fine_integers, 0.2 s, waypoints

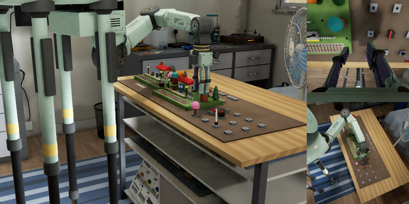R 474 -259 108, 0 0 -100, -31 -95 0, 45. Base. Camera -673 -1133 478, 68 67 -29, 70 -71 0
47387,-25891,10755,-30987,4977,-67,4472,0,0,0

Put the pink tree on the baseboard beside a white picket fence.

41677,-28460,9504,-31001,5167,81,4472,10,-51,0
